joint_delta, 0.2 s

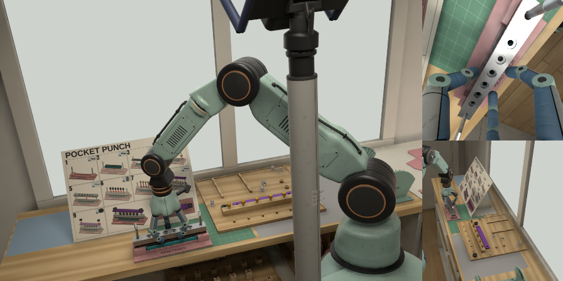R joints -41 42 94 -9 42 -121, 421 348 56, 4 -4 -100, -98 20 -5, 49, tips 0 -33 147, 28 16 146, -28 16 146. Torso joints 322. Base. Camera -601 646 787, 84 -38 -38, -44 -90 -7

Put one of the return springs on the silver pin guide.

R502474499504525490501t500500500i500500500m500500500 B500500500
